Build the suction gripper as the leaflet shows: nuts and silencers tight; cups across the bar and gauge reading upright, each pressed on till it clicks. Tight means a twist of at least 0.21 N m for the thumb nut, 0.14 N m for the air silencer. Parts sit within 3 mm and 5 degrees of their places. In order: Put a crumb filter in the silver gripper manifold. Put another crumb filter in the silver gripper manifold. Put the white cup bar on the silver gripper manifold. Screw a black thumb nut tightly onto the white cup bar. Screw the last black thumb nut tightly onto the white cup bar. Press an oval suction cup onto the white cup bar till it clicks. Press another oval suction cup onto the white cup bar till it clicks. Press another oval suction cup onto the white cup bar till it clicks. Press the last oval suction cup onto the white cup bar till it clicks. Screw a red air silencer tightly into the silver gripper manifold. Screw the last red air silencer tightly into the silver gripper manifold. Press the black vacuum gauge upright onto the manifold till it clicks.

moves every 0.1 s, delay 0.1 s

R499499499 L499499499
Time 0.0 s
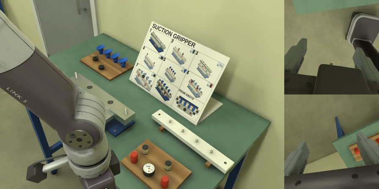C541 R479632318500600500453500588094e434522316 L349640488500600500547500412094e347526447

B503501502
B510504505
B519509510
B529513516
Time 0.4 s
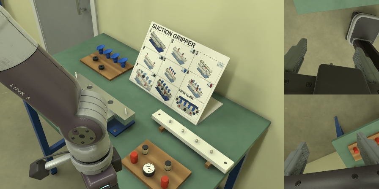C541 R481632322500600500452500588094e437522321 L349639490500600501548500412094e348526451

B538517521
B546520525
B552523529
B556525532
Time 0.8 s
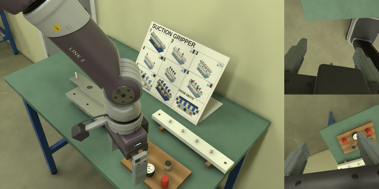C541 R494632345500600500447500585094e448522337 L352640504500600500554500416094e352526462

B559527533
B561528534
B561528534
B559527533
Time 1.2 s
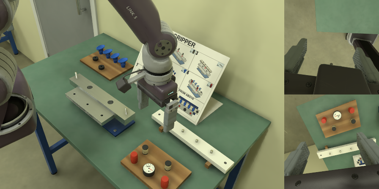C541 R513632387500600500437500578094e469522377 L353640529500600500563500422094e359526489

B556525531
B551523528
B544520525
B536516520
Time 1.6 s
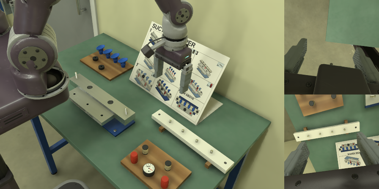C541 R523632417500600500432500573094e479521400 L352640546500600500569500427094e361526504

B528512515
B519508510
B509504505
hold
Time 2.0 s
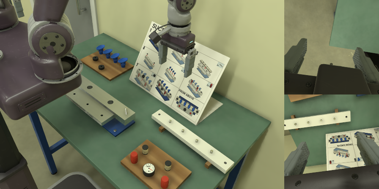C541 R527632434500600500429500570094e485521418 L351640556500600500572500430094e362526516

hold
hold
hold
hold
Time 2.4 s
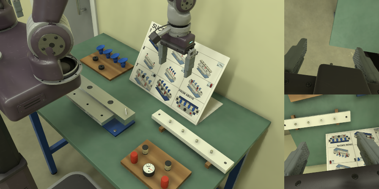C541 R526632432500600500429500570094e485521418 L351640554500600500572500430094e362526516

R496506496500500500461
R490514488
R485522481
R481527478
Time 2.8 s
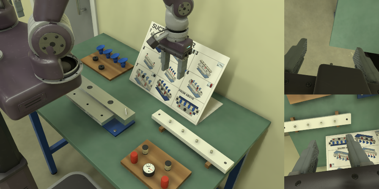C541 R523638429500600500429500570055e486523417 L351640555500600500572500430094e362526516

R480530477
R481530478
R481530478
R481530478
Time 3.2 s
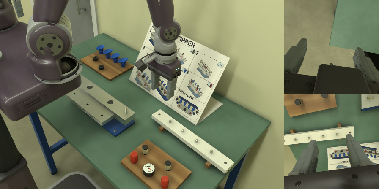C541 R516650421500600500429500570055e490527415 L351640555500600500572500430094e362526516

R480531478
R481531478
R483528480
R485523483
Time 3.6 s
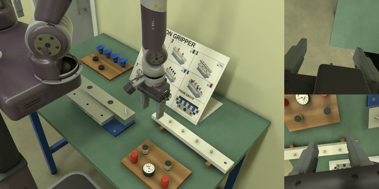C541 R508664411500600500429500570055e497536411 L351640555500600500572500430094e362526516

R488517487e512516491 Le500500499
R492512491
R496506495
hold
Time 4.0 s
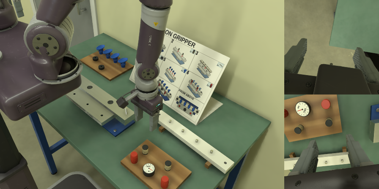C541 R503671407500600500429500570055e502543407 L351640555500600500572500430094e362526516

hold
hold
hold
hold
R499499498
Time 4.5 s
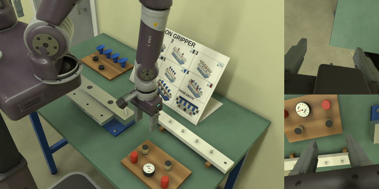C541 R503671407500600500429500570055e502544407 L351640555500600500572500430094e362526516

hold
hold
hold
R500507499500500500491
R500516498
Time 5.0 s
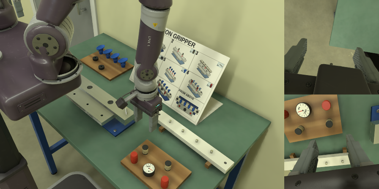C541 R503671406500600500429500570055e503545407 L351640555500600500572500430094e362526516

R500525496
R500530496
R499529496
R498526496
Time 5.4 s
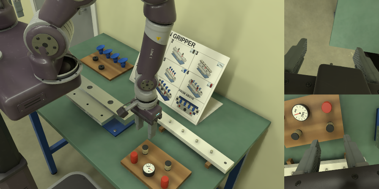C541 R503683405500600500429500570046e508557405 L351640555500600500572500430094e362526516

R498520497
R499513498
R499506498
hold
